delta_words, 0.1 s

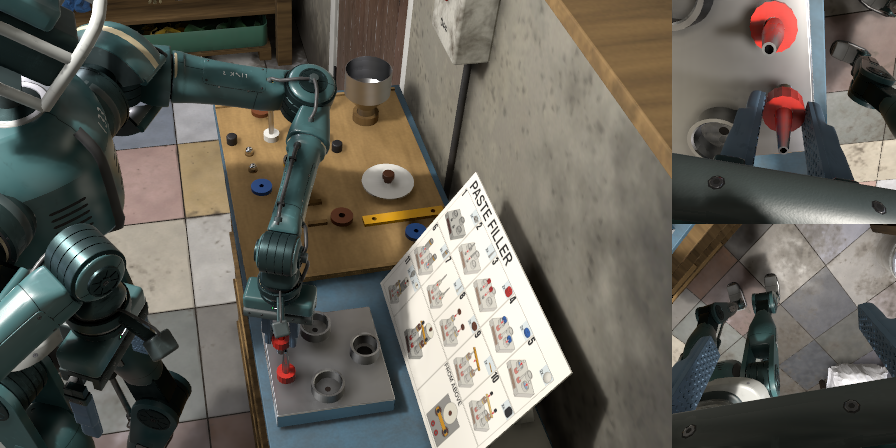R -227 838 567, 0 100 0, -30 0 -95, 110. L -56 1148 876, 0 100 1, -99 0 16, 30. Base. Camera 1227, 2 71 71, 100 -3 0

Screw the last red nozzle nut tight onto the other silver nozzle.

L down 9 close 30
